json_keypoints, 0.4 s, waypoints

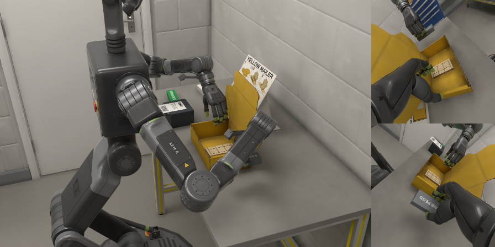R 359 -238 921, 0 0 -100, 3 100 0, 37, tips 15 20 124, 21 71 126, 4 72 125, -13 71 122, -27 76 109. L 361 74 914, 1 -4 -100, -14 99 -4, 68, tips 15 -5 124, 21 -88 126, 4 -88 126, -12 -88 122, -27 -89 109. Base. Camera -165 -1359 1802, 24 82 -51, 96 -29 -3
{"right": {"points": [359.2, -238.3, 1040.6, 358.7, -266.8, 920.7, 360.2, -209.9, 920.6], "thumb": [14.7, 19.5, 124.3], "index": [20.8, 71.4, 125.6], "middle": [4.2, 71.6, 125.3], "ring": [-13.0, 71.2, 121.6], "little": [-27.1, 76.3, 109.1]}, "left": {"points": [360.2, 77.9, 1033.5, 354.7, 117.2, 912.0, 367.4, 29.9, 915.2], "thumb": [15.5, -5.1, 124.5], "index": [20.8, -88.4, 125.6], "middle": [4.3, -88.3, 125.9], "ring": [-12.3, -88.4, 121.9], "little": [-27.5, -89.2, 109.2]}, "base": [0.0, 0.0, 0.000]}

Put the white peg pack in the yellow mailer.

{"right": {"points": [357.7, -164.0, 1042.7, 357.8, -185.3, 922.7, 358.8, -143.0, 922.7], "thumb": [15.7, 39.4, 120.2], "index": [20.3, 60.9, 123.1], "middle": [4.4, 65.9, 123.6], "ring": [-12.6, 68.3, 120.9], "little": [-27.0, 76.1, 109.1]}, "left": {"points": [355.4, 243.5, 1038.3, 336.8, 279.1, 916.8, 378.3, 201.0, 919.8], "thumb": [15.3, -5.4, 124.5], "index": [20.8, -88.8, 125.6], "middle": [4.3, -87.8, 125.9], "ring": [-12.2, -87.7, 121.8], "little": [-27.7, -90.5, 109.1]}}
